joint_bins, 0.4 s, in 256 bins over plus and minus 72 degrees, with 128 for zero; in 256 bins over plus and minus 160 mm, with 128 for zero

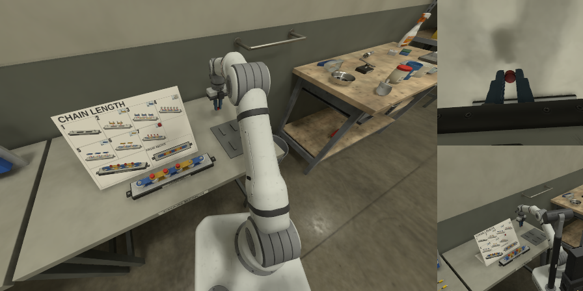R joints -8 44 67 0 69 -15, 718 87 918, 0 0 -100, 38 -92 0, 16. Torso joints 406. Base. Camera 1 143 1434, 64 -5 -77, -8 -100 0

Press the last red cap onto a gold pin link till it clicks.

121 104 166 128 114 135 20 128 128 128 128
